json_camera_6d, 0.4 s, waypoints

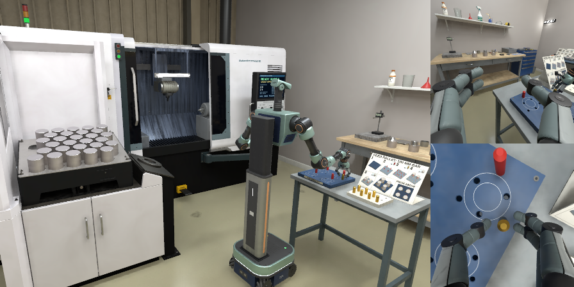R 1086 269 2454, 16 85 50, 88 10 -47, 38, tips 0 -28 145, 12 27 147, -12 27 146. L 760 -84 2771, 100 1 1, 1 26 -96, 66, tips 0 42 145, 12 -41 147, -12 -41 147. Base. Camera 926, 2 -97 -25
{"right": {"position": [1.086, 0.269, 2.454], "rotation": [0.449, -0.514, 0.731, 0.879, 0.105, -0.466], "gripper": 0.038, "thumb": [0.000, -0.028, 0.145], "index": [0.012, 0.027, 0.147], "middle": [-0.012, 0.027, 0.146]}, "left": {"position": [0.760, -0.084, 2.771], "rotation": [0.012, -0.965, -0.262, 0.009, 0.263, -0.965], "gripper": 0.066, "thumb": [0.000, 0.042, 0.145], "index": [0.012, -0.041, 0.147], "middle": [-0.012, -0.041, 0.147]}, "base": [0.000, 0.000, 0.000]}

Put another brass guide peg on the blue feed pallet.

{"right": {"position": [1.094, 0.228, 2.414], "rotation": [0.424, -0.528, 0.736, 0.892, 0.104, -0.439], "gripper": 0.038, "thumb": [0.000, -0.027, 0.145], "index": [0.012, 0.028, 0.147], "middle": [-0.012, 0.027, 0.146]}, "left": {"position": [0.760, -0.084, 2.772], "rotation": [0.012, -0.965, -0.263, 0.009, 0.263, -0.965], "gripper": 0.067, "thumb": [0.000, 0.043, 0.145], "index": [0.012, -0.041, 0.146], "middle": [-0.012, -0.041, 0.146]}, "base": [0.000, 0.000, 0.000]}
